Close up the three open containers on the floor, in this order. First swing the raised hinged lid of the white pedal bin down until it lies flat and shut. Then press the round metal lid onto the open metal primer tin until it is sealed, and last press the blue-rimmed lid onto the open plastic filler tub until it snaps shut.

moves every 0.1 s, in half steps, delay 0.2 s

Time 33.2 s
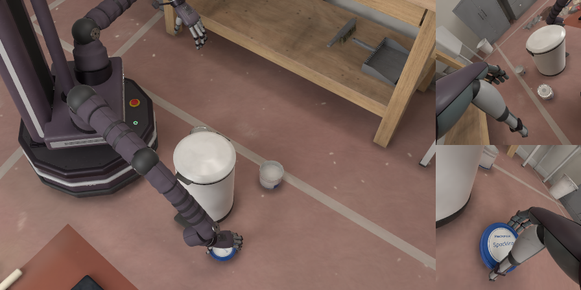C553 R502973474504600501594496533112t515476638i521604641m504604641r488598636l472599620e432850497 L464840646500600500426500567114t515525637i521391641m504391640r487390636l472389618e405833729

R618434513500514500500
R624440526500516500500
R624442537499518498500
R622444548497520499500
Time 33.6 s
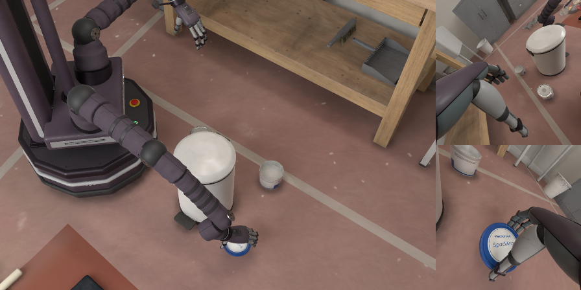C553 R519962475504600502596496527112t515477638i521604641m504604641r488598636l472599620e439848504 L464840646500600500426500567114t515525637i521391641m504391640r487390636l472389618e405833729

R618446559497520499500
R613448572499522498500
R605450584499522498500
R596450594499524498500
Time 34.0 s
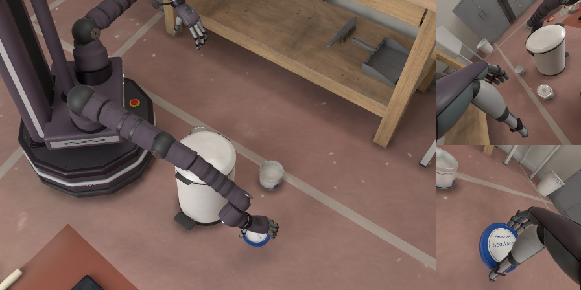C553 R538954482503600501599496517112t515477638i521604641m504604641r488598636l472599620e446853517 L464840646500600500426500567114t515525637i521391641m504391640r487390636l472389618e405833729

R587452604499524498500
R575452611499526498500
R564458621499526498500
R551460626498528501500
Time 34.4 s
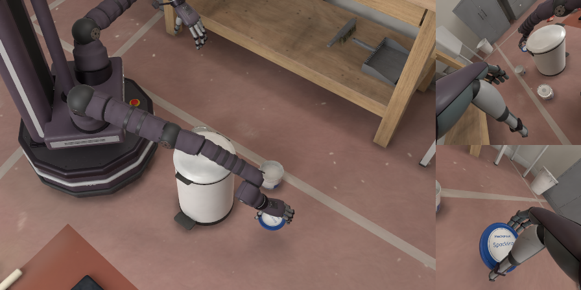C553 R554946497504600501600496503112t515477638i521604641m504604641r488598636l472599620e452856530 L464840646500600500426500567114t515525637i521391641m504391640r487390636l472389618e405833729

R540466631498528501500
R525472637498528501500
R513480638499528498500
R500488639499526498500
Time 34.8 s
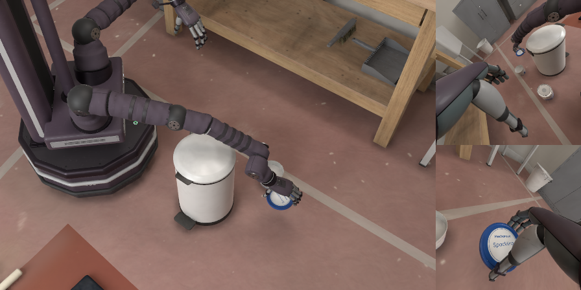C553 R563940518503600500599497488112t515477638i521604641m504604641r488598636l472599620e457849546 L464840646500600500426500567114t515525637i521391641m504391640r487390636l472389618e405833729

R488500635499528498500
R476518628500528500500
R469536613500526500500
R472546583500522500500
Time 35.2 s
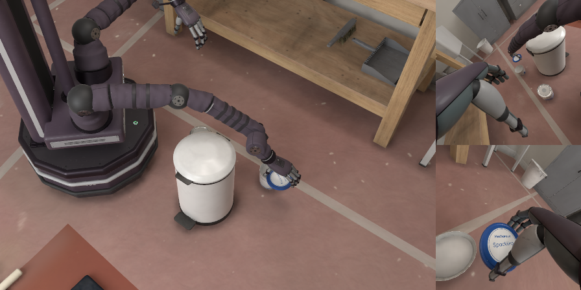C553 R563939541504600499596496472112t515477638i521603641m504604641r488598636l472599620e458844568 L464840646500600500426500567114t515525637i521391641m504391640r487390636l472389618e405833729

R479548552498516501500
R488536527498510501500
hold
hold
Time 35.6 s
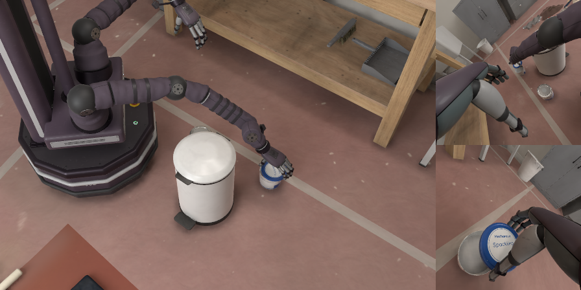C553 R558946554504600498592496461112t515477638i521603641m504604641r488598636l472599620e454850585 L464840646500600500426500567114t515525637i521391641m504391640r487390636l472389618e405833729

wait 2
R499498498
R498504505
R497512519502500499500
R496524532503500501500
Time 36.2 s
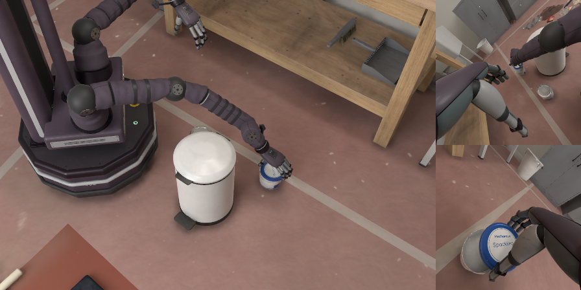C553 R558948555504600498592496460112t515477638i521603641m504604641r488598636l472599620e453853586 L464840646500600500426500567114t515525637i521391641m504391640r487390636l472389618e405833729

R496534541
R496540536503500501500
R499538524
R500530511
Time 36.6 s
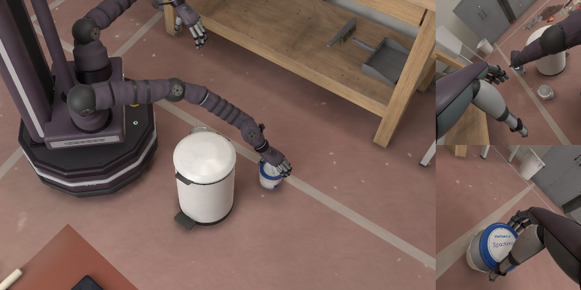C553 R558952559503600499592497460112t515477638i521603641m504604641r488598636l472599620e452856587 L464840646500600500426500567114t515525637i521391641m504391640r487390636l472389618e405833729

R499524503
R498516501
hold
hold
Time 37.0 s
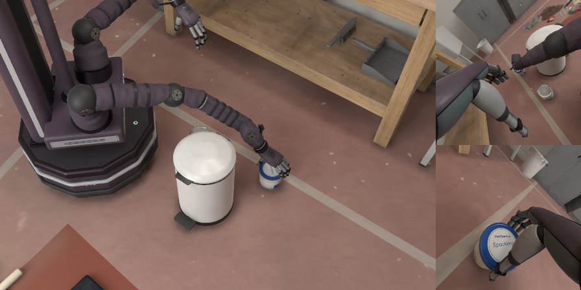C553 R558957562503600500592497460112t515477638i521603641m504604641r488598636l472599620e451862586 L464840646500600500426500567114t515525637i521391641m504391640r487390636l472389618e405833729

hold
hold
Rt500505502i500496501m500498500
Rt500501500i500500501m500500501
Rt500498499i500502500m500502500r500502500l500502500
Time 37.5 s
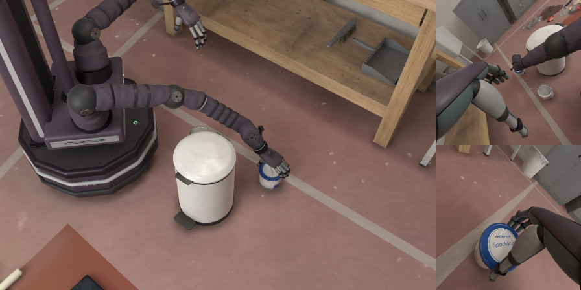C553 R558959562503600500592497460112t515477638i521604641m504604641r488598636l472599620e451863585 L464840646500600500426500567114t515525637i521391641m504391640r487390636l472389618e405833729

Rt500496499i500504500m500504500r500505500l500501501
Rt500492495i500511496m500510496r500516498l500507500
Rt500495497r500516497l499513495
Ri500506497
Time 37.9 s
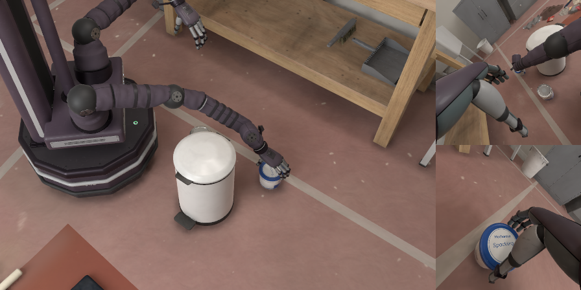C553 R558959562503600500592497460114t515473636i521607641m504607641r488601636l472601621e451863585 L464840646500600500426500567114t515525637i521391641m504391640r487390636l472389618e405833729

Rt500501501l499508495
hold
hold
Rl500502498
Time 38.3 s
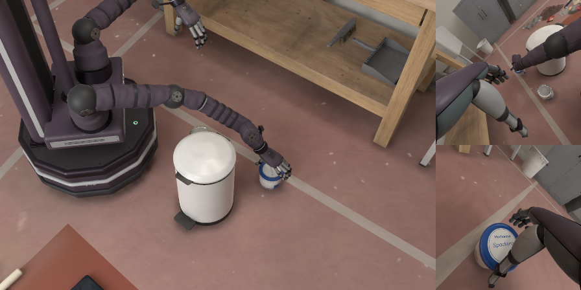C553 R558959562503600500592497460114t515470634i521615637m504615637r488616633l472612618e451863585 L464840646500600500426500567114t515525637i521391641m504391640r487390636l472389618e405833729

Rl500502498
hold
R499494498l500502499
R499488498
R500482500l500503498
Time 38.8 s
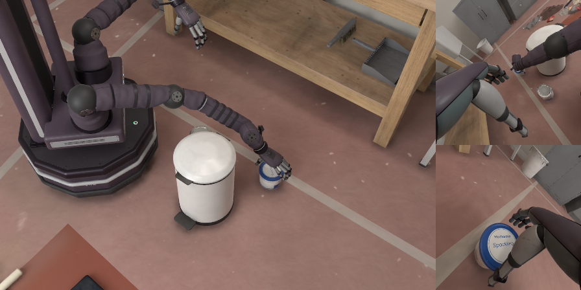C553 R558959562503600500592497460114t515470634i521615637m504615637r488616633l472612618e451863585 L464840646500600500426500567114t515525637i521391641m504391640r487390636l472389618e405833729

R498478501l500504497
R499478503
R500480500
hold
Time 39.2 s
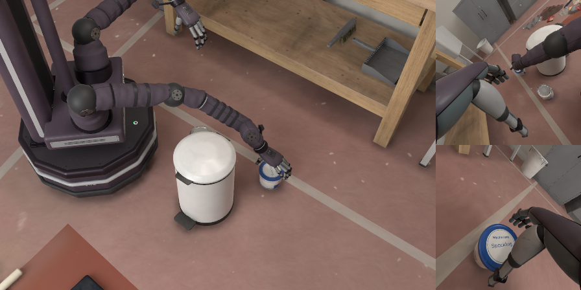C553 R557957562503600500592497460114t515470634i521615637m504615637r488616633l472613617e451861586 L464840646500600500426500567114t515525637i521391641m504391640r487390636l472389618e405833729

hold
hold
R498498501501500502500t500506503i500495503m500494503r500494503l501493504
Rt500513505i500489503m500488503r500488503l501487504
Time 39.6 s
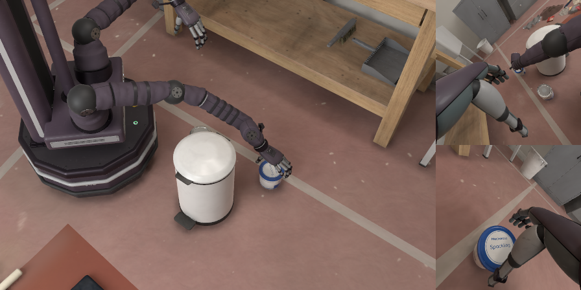C553 R558954562503600500592497460114t515470634i521615637m504615637r488616633l472613617e451859587 L464840646500600500426500567114t515525637i521391641m504391640r487390636l472389618e405833729

R498498501499500503500i500488503m500488503r500488502l500488503
R498498501499500503500t500509503i500490501m500490501r500489501l500489500
Rt500503501i500487500m500488500r500487500l500497499
R500500500501500502500i500489500m500489500r500495500l500497499
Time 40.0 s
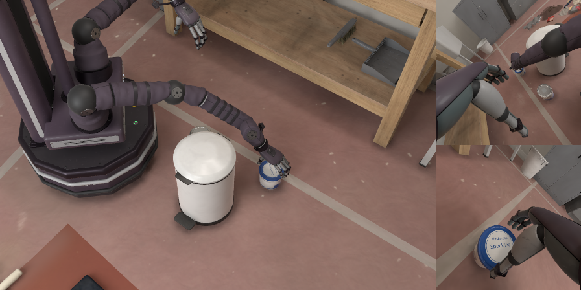C553 R557954562502600500592498460107t515481639i521604640m504603641r488604636l472599621e451859587 L464840646500600500426500567114t515525637i521391641m504391640r487390636l472389618e405833729

R500506500t500504500i500495500m500495500r500495500
R498516501i500498500m500498500r500498500l500499500
R498520501t500504500
R498520501t500504500
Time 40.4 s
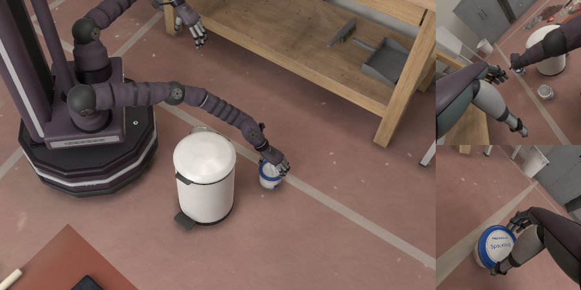C553 R557955562501600500592499460092t515486640i521593641m504593641r488595636l472595620e451859586 L464840646500600500426500567114t515525637i521391641m504391640r487390636l472389618e405833729

R500518500t500504500
R498522501t500505501i500497500m500499500
Rt500513502i500493500m500497500
R496520500t501520502i500489500m500494500r499492500l500493500
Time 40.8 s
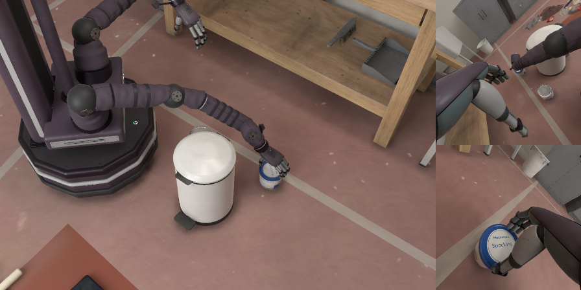C553 R558957562501600499592498460088t515488639i521591640m504591640r488593636l473595621e451862585 L464840646500600500426500567114t515525637i521391641m504391640r487390636l472389618e405833729

Rt501519502i500491500m501496500
Rt502517503i500493501r500494500
Rt502514502i501494501m500499501
Rt502512502i501496501
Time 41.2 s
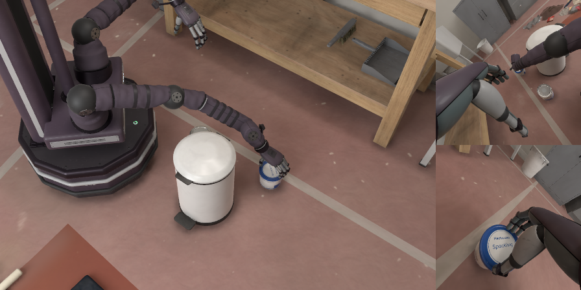C553 R558957563502600499592498460086t513487639i520589640m504588639r487586636l473589621e451863585 L464840646500600500426500567114t515525637i521391641m504391640r487390636l472389618e405833729

R493508499t502510502i501498501m500503501r500502500l500502501
R493490499t502501501i501507501m500511501r500511501l500511501e500490506
R493460499t502493500i501515501m500517502r500521501l500516500
R497428499t502488498i501519500m500517501r500521500l500515498
R500396500t501489497i500514499m500513499
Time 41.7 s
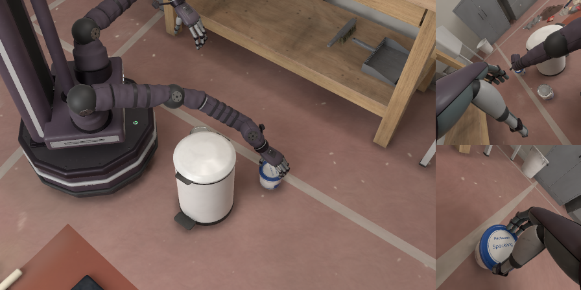C553 R558957563502600499592498460087t513488640i520590640m504590640r488589636l472592622e451862585 L464840646500600500426500567114t515525637i521391641m504391640r487390636l472389618e405833729

R498388501
R496398502m500503499l500502499
R498416501
R498442501
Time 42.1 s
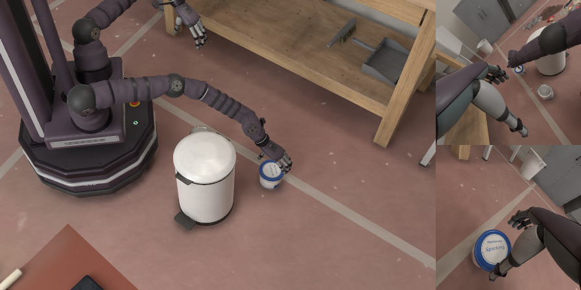C553 R557944562501600500592499460114t515476638i521609640m504609640r488609636l472607620e452849590 L464840646500600500426500567114t515525637i521391641m504391640r487390636l472389618e405833729

Rr500501500
R499484498
hold
hold
